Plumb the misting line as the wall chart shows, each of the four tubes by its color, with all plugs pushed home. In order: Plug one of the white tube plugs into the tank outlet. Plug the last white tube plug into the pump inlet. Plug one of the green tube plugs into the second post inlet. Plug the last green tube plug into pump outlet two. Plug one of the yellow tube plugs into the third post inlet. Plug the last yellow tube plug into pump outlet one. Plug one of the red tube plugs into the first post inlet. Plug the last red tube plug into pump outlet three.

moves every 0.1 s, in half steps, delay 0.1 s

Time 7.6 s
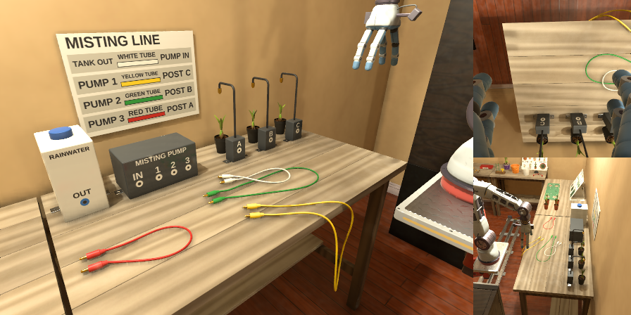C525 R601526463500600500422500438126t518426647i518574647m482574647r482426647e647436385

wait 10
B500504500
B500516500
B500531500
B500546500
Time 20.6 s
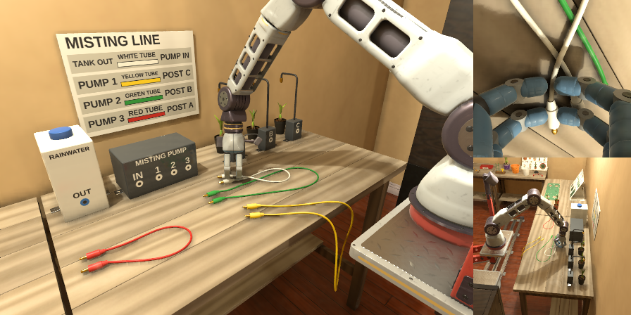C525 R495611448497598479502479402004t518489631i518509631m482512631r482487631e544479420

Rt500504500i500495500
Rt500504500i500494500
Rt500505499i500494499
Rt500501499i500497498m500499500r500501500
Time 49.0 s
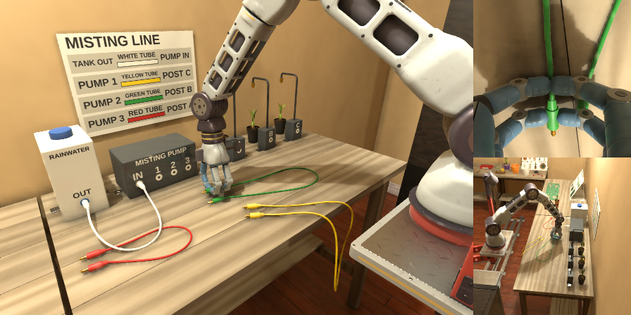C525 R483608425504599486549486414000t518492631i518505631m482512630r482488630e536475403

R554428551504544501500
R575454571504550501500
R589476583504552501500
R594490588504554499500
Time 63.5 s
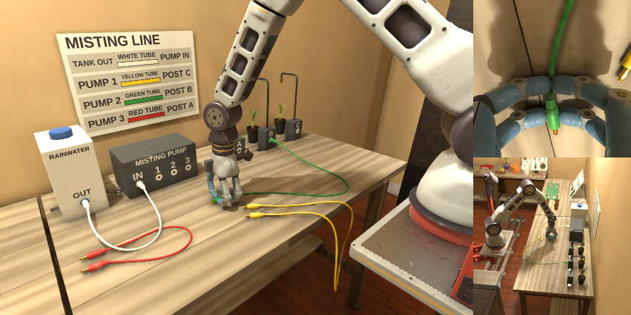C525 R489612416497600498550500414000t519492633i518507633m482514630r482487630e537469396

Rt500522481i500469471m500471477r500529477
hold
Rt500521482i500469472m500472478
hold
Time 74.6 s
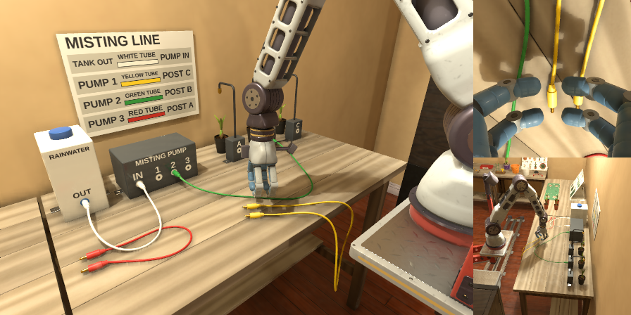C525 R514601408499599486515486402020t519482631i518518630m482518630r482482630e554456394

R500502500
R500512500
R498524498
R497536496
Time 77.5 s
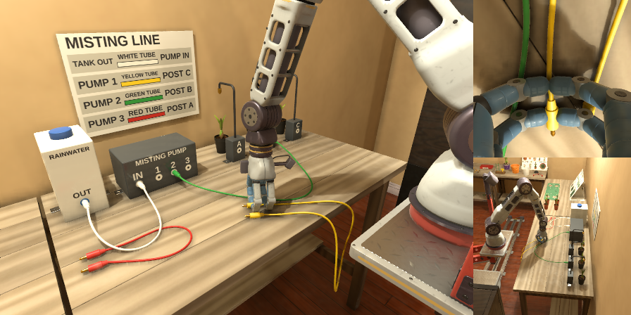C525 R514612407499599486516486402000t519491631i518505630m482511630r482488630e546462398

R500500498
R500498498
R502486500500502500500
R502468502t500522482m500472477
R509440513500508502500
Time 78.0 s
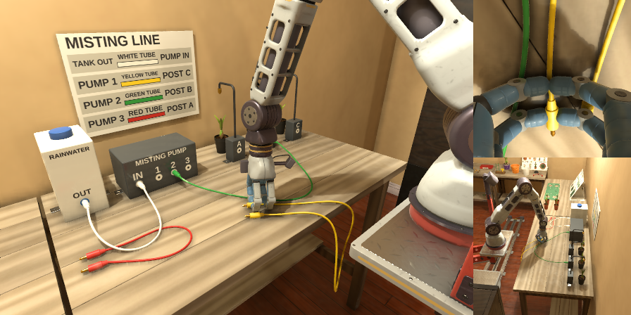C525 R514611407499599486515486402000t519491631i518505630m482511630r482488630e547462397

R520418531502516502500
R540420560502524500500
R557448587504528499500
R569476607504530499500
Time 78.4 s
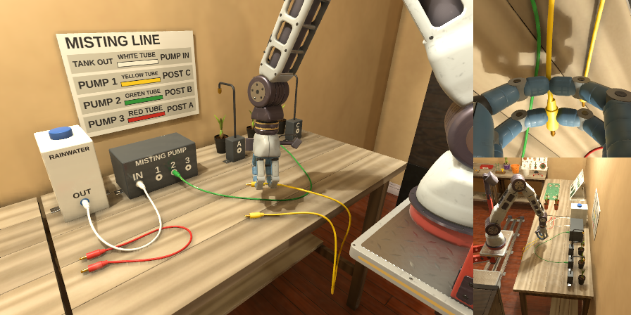C525 R518596413497599487505488401000t519491631i518505631m482511630r482488630e560452395

R572492612504530499500
R571498617504530497500
R571500615504530497500
R569500615506530499500
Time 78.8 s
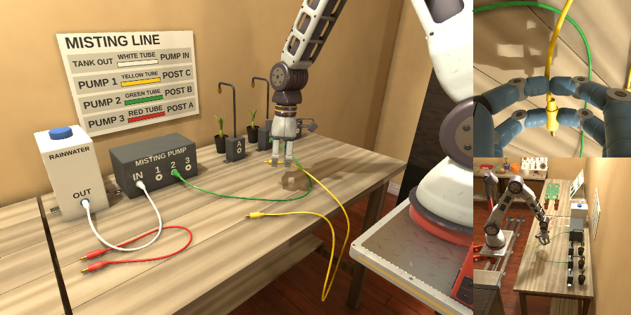C525 R532593435495599490484490402000t519491631i518505630m482511630r482488630e570451404

R570502613506530499500
R570502613506532497500
R571502615506532497500
R571500617506530497500
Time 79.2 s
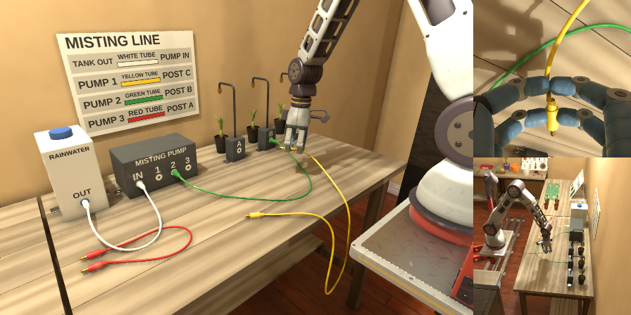C525 R547593459494600494463492407000t519491631i518505630m482511630r482488630e578453415

R575498616506530497500
R575500616504530497500
R571500617504530497500
R567504618503530495500
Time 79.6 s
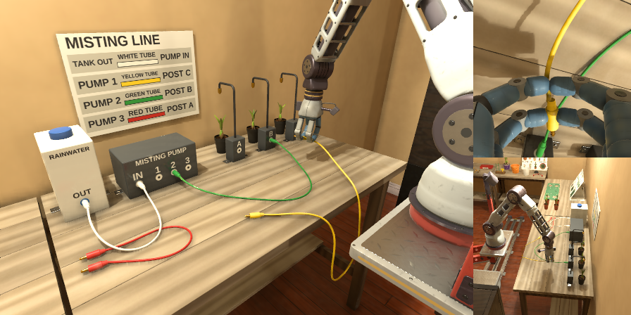C525 R562592482494600498444495417000t519491632i518505630m482511630r482488630e586458426

R563508616505532495500
R546524611506530497500r500530476
R519540602504524497500
R497548578502516498500
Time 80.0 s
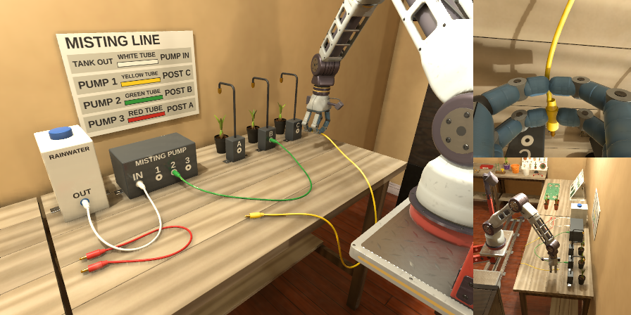C525 R575596509497600502426499433000t519491632i518505630m482511630r482488630e592471442

R485542550502510498500
R486526523
R491512508
hold
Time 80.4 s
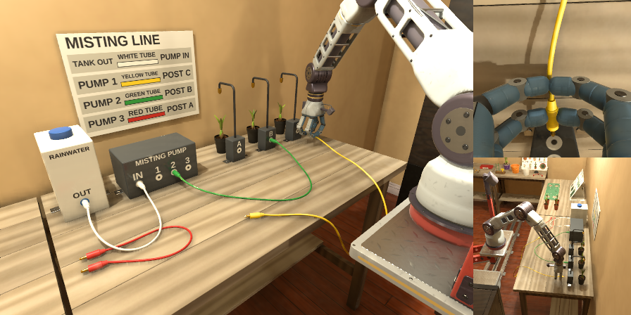C525 R573603518498600502422500438000t519491632i518505630m482511630r482488630e590478447

R498500500
hold
hold
hold
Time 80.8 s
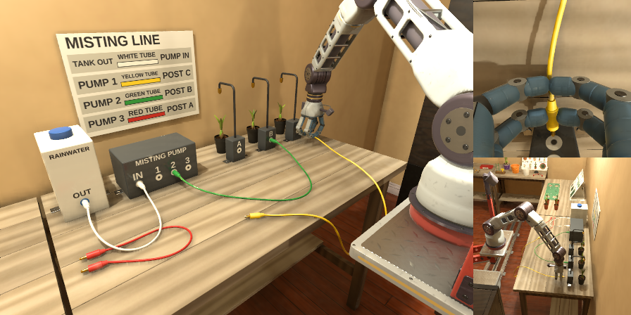C525 R573603518498600502422500438000t519491632i518505630m482511630r482488630e590478447

hold
hold
hold
hold
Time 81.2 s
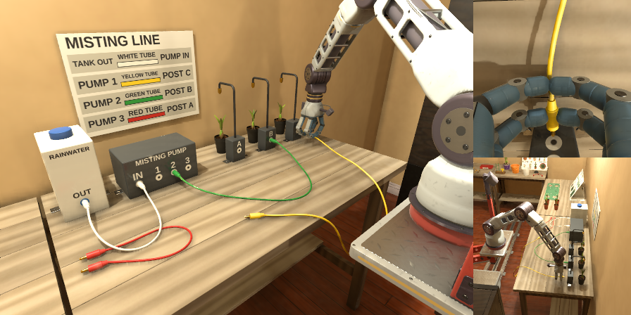C525 R573603518498600502422500438000t519491632i518505630m482511630r482488630e590478447

hold
hold
hold
hold
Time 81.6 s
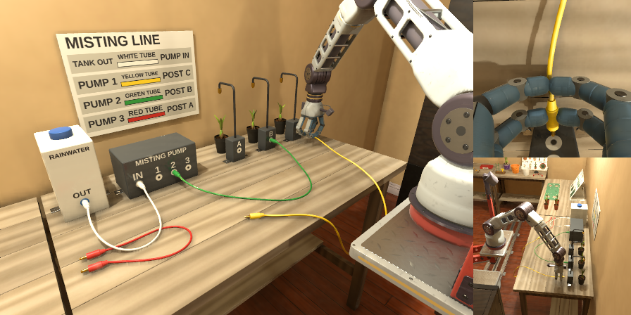C525 R573603518498600502422500438000t519491632i518505630m482511630r482488630e590478447

hold
hold
R493500507
R488502514
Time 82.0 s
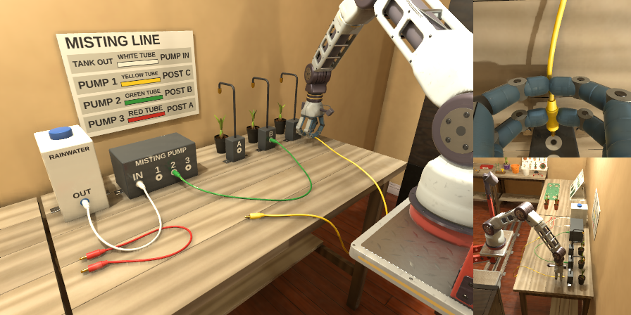C525 R573603518498600502422500438000t519491632i518504630m482511630r482488630e590478447

R485502517
R488500514
R490500512
R492500510
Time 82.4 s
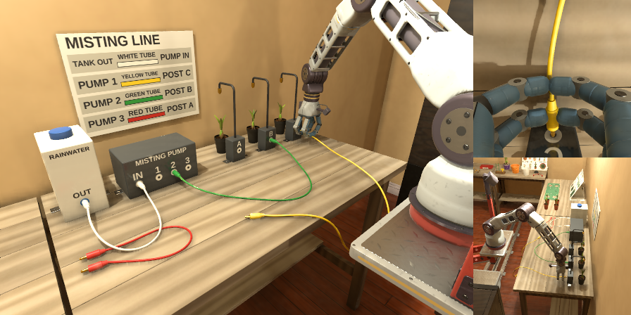C525 R570603521498600502422500438000t519491632i518504630m482511630r482488630e588481449

R495498507m500471477
hold
hold
R498498502
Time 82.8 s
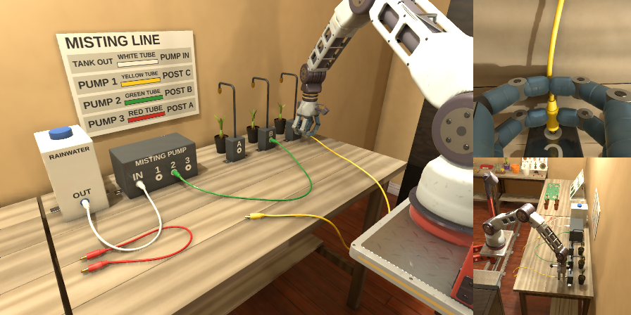C525 R569603522498600502422500438000t519491632i518505630m482511630r482488630e588482449

hold
hold
R495498507
R490496512
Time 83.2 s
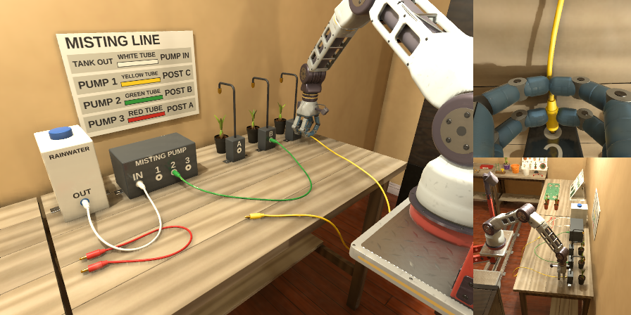C525 R569603522498600502422500438000t519491632i518505630m482511630r482488630e588482449

R488496514
R487496517502500502500
R488498514
R492496512
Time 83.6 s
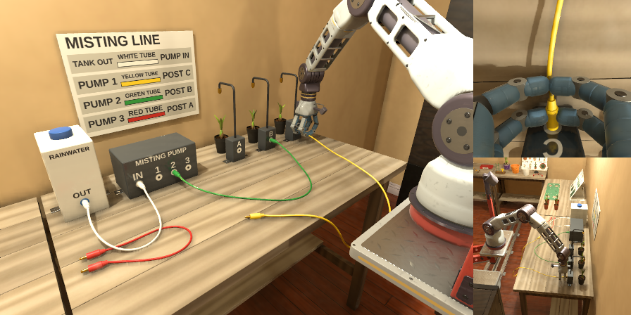C525 R568603524498600502422500438000t519491632i518504630m482511630r482488630e587483450

R494496509
R499496504
R498496502
Rm500471476
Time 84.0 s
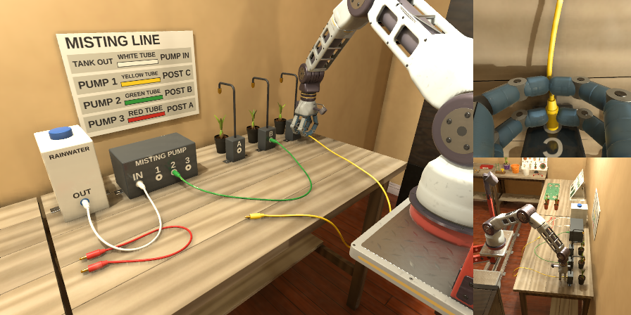C525 R568603524498600502422500438000t519491632i518504630m482511630r482488630e587483450

hold
hold
R500496500
R504496497
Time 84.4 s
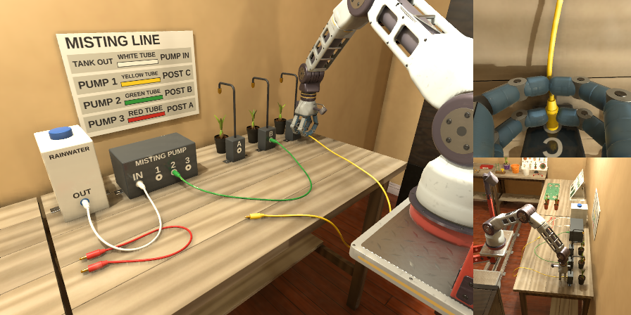C525 R568603524498600502422500438000t519491632i518504630m482511630r482488630e587483450

hold
hold
R501498496
R500500500
Rr500531475
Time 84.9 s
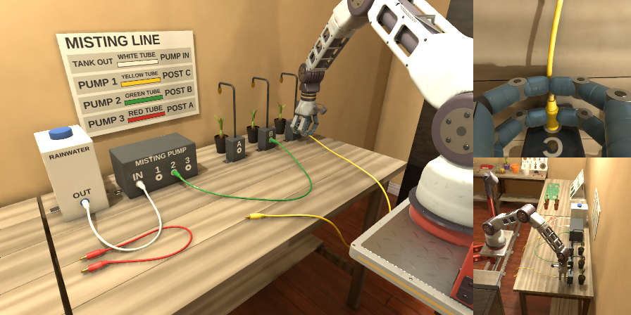C525 R568603524498600503422500438000t519491632i518504630m482511631r482488631e587483450

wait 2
R502498500500500500500i500471474
R502498498t500517485i500477480m500476481r500525481
R503496495t500505494i500494493m500490493r500511493
Rt500493498i500510499m500504499r500496499
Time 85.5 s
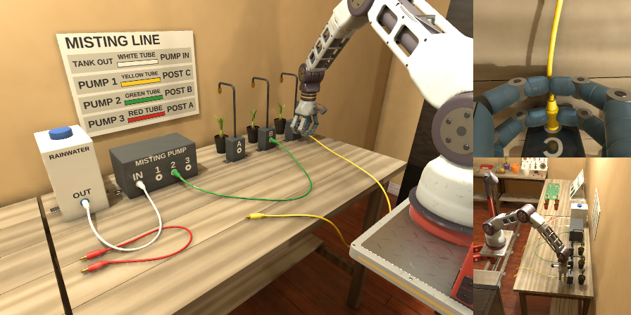C525 R568603524498600503422500438000t519491632i518505630m482511631r482488631e587483450

Rt499490499i500514501m500508500r500493500
Rt499489501i500516502m500509500r500492500
Rt500495501i500509502m500506501
Ri500502500m500502500r500498500
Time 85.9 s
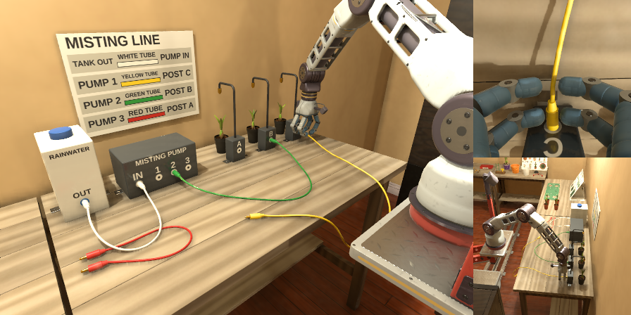C525 R568603523498600503422500438019t518482630i518516630m482517630r482483630e587482449

Rt500501500i500499500r500501500
R500498500m500499500
Rr500501500
R500496500
R502494500
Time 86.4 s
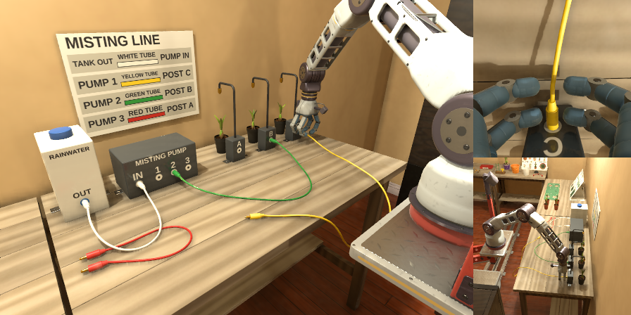C525 R568602523498600503422500438022t518481630i518519630m482519630r482481630e588482449

R504478491
R508462476500498500500
R497452443500492500500
R481458410500484500500
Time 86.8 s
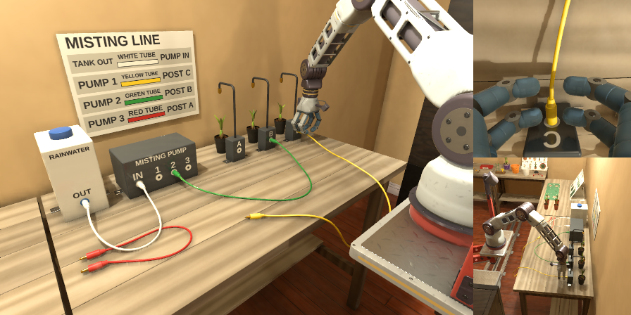C525 R569598521498600503422500437021t518481630i518519630m482518630r482481630e588478447

R462472387500476500500
R455490380500472500500
R448500378498470500500
R444502376498470500500
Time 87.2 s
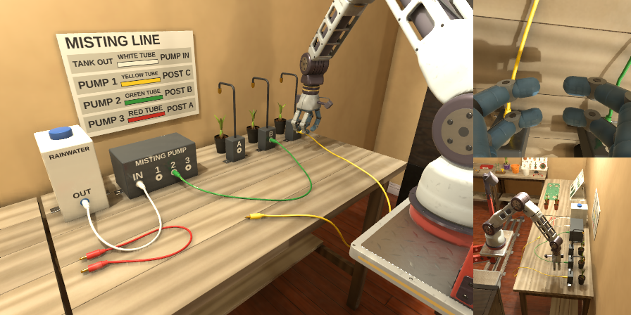C525 R563592501497600503432500427021t518481630i518519630m482518630r482481630e586465433

R444502374498470500500
R446502374500470500500
R446502374500470500500
R446502374498470500500
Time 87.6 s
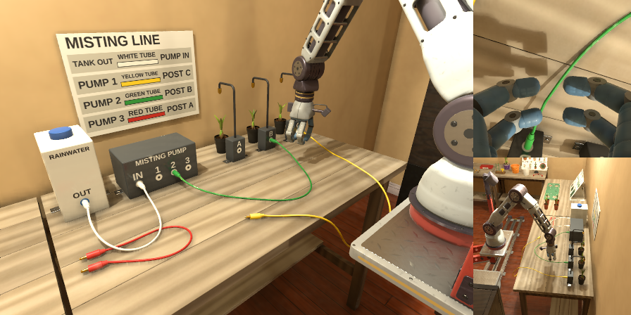C525 R552593475497600502449501414021t518481630i518519630m482518630r482481630e580456420

R446500378498470500500
R447500380498470500500
R446500378498470500500
R446498374498470500500
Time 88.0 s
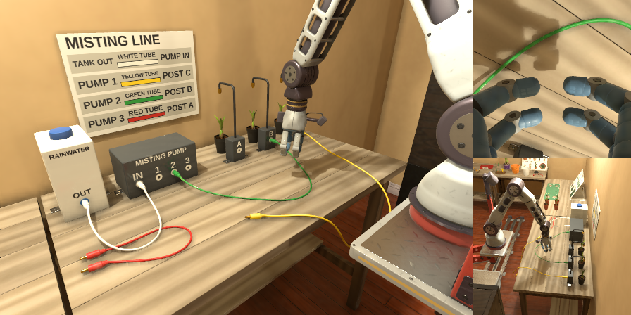C525 R540593449497600502469501405021t518481630i518519630m482518630r482481630e574451408

R446498374500470500500
R447500374500472500500
R446500376498472500500
R442500379498470500500
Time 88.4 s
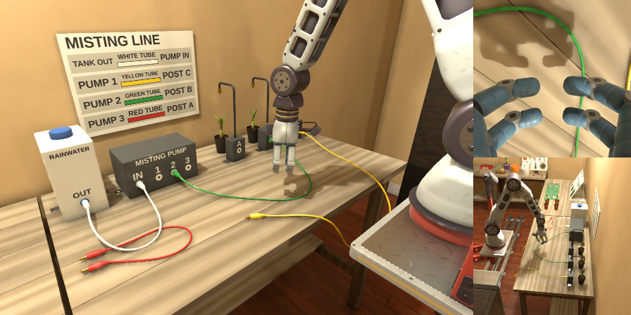C525 R529593424497600502490501401021t518481630i518519630m482518630r482481630e568448394

R444510386498472500500
R452524397498474500500
R467538431498482500500
R481546465498490500500
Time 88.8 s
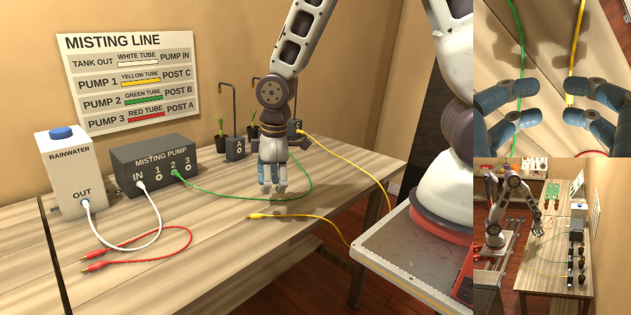C525 R518595400497600501509501400021t518481630i518519630m482518630r482481630e561449383

R492534491
R498514498
hold
R500502500
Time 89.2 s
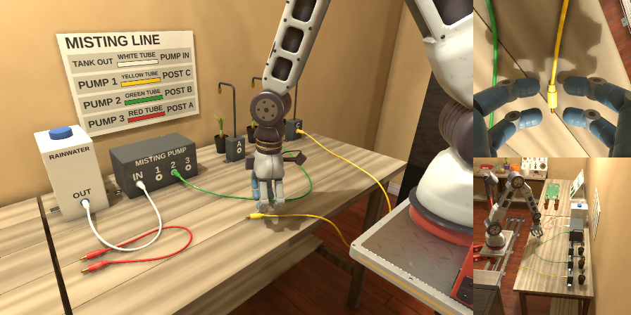C525 R516601396497600500514500401021t518481630i518519630m482518630r482481630e554452383

hold
R500510500
R500520500
R498534500
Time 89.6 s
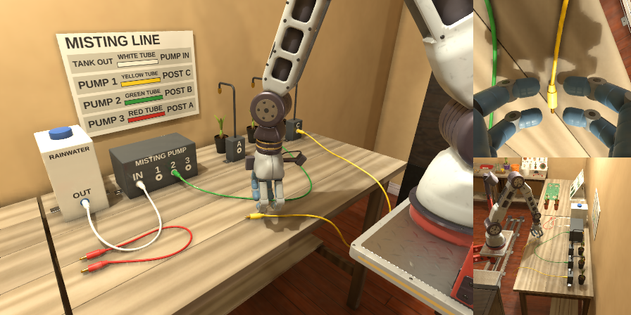C525 R516602396497600500514500401021t518481630i518519630m482518630r482481630e553453383

R498540500
R498538500
R498530500
R498518500
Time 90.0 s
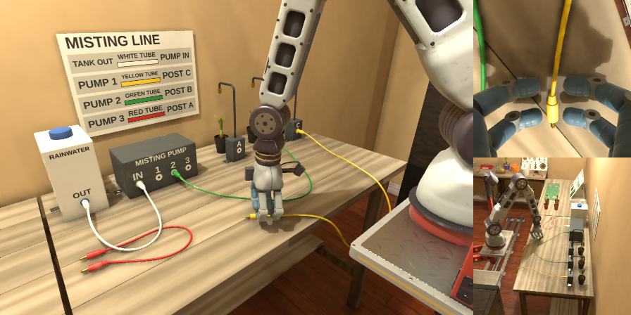C525 R516609396497600500514500401021t518481630i518519630m482518630r482481630e547458385

hold
hold
Ri500499500m500499500r500501500
Rt500504500i500496500m500496500r500504500
Ri500495500m500495500r500505500
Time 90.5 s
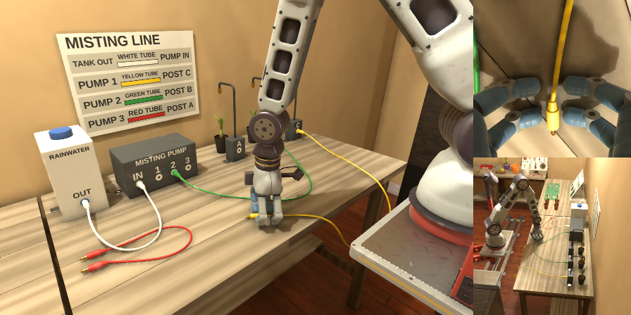C525 R515612396497600500514500401021t518481630i518518630m482518630r482482630e545459386

Rt500504500i500495500m500495500r500505500
Rt500503500i500495500m500495500r500505500
Rt500503500i500495500m500495500r500505500
Rt500503500i500495500m500501500r500499500
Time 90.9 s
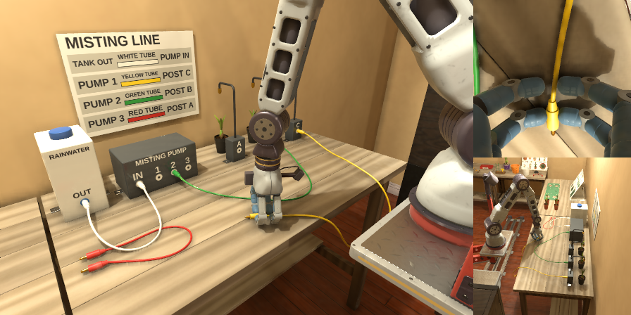C525 R515612396497600500514500401010t518486630i518512631m482513631r482487631e545459386

Rt500504500i500495500m500501499r500499499
Rt500504500i500495500r500499499
Rt500504500i500495500
Rt500504500i500495500
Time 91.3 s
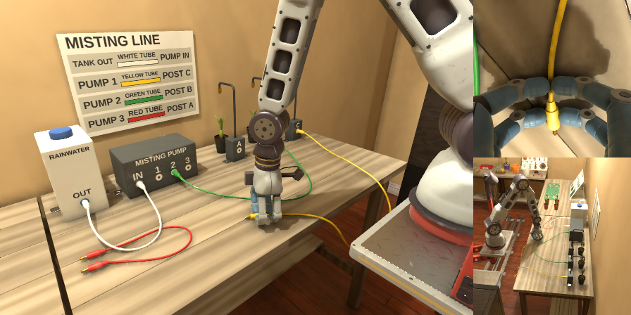C525 R515612396497600500514500401000t518491631i518507631m482514630r482486630e545459386

Rt500504499i500494499
Rt500505499i500496499
Rt500507495i500488492m500490495r500510495
Rt500515488i500477482m500479487r500521487
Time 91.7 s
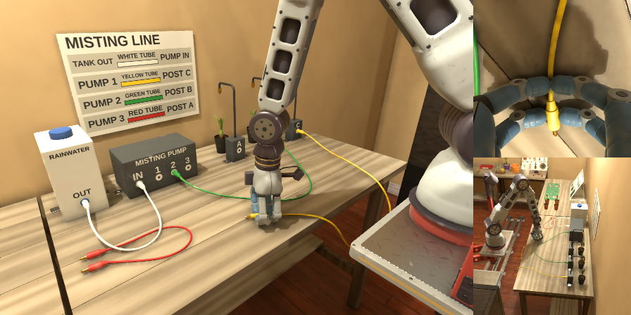C525 R515612396497600500514500401000t518492632i518507633m482514630r482486630e545459386

Rt500521481i500469470m500471478r500529478
Rt501522481i500468470m500472478r500529477
hold
R500498500m500471478
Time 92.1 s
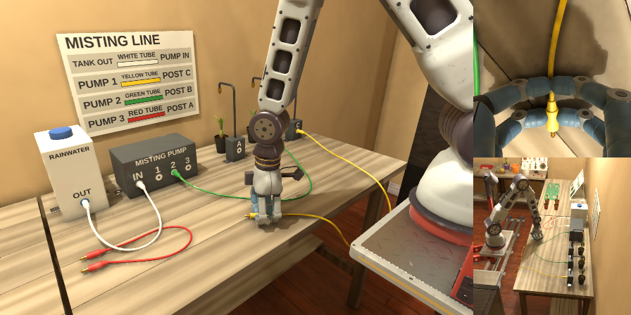C525 R515612396497600500514500401000t518492632i518506632m482512629r482488630e545459386

R500496500
R500482500
R500466500500502500500m500471477
R487440505500514502500
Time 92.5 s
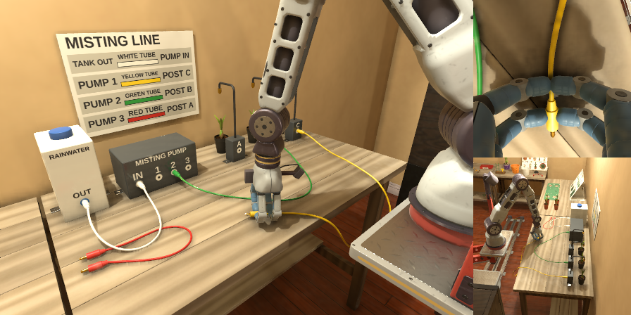C525 R515609396497600500514500401000t518492632i518506632m482511630r482488630e546458386

R465420511500528500500
R430426519500540500500t500522481
R398450530500548500500
R378476535500552500500
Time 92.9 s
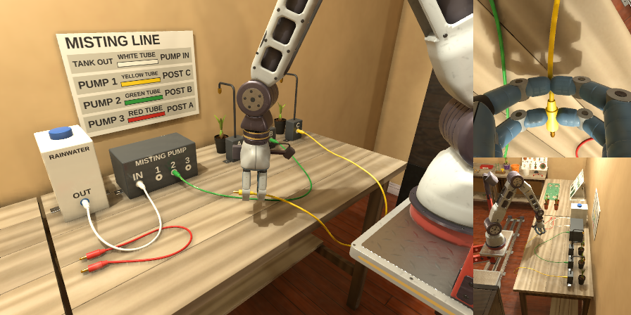C525 R506595399496600501492500400000t518492632i518506632m482511630r482487630e555452382

R376486536500554500500r500530477
R376494534498554500500
R376496532500552500500
R372504534500552502500r500530476
